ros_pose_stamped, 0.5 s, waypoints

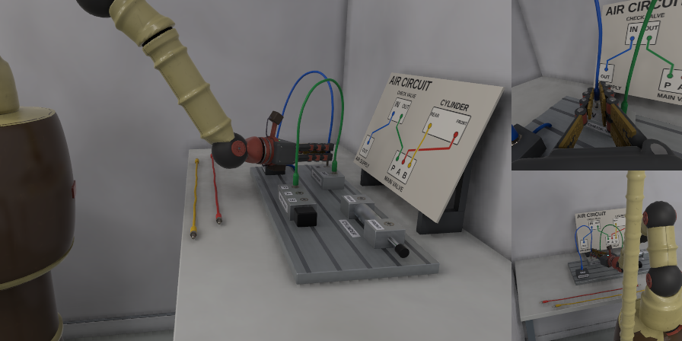R 816 -90 880, 96 23 -14, 23 -97 3, 11. Camera 322 -1012 1138, 30 91 -29, 95 -32 0
pose: {position: {x: 0.8155, y: -0.0901, z: 0.8797}, orientation: {x: -0.748, y: -0.096, z: -0.654, w: 0.067}}
gripper: {position: 0.0115}

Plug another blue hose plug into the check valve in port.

pose: {position: {x: 0.8145, y: -0.0900, z: 0.8666}, orientation: {x: -0.750, y: -0.099, z: -0.651, w: 0.069}}
gripper: {position: 0.0000}
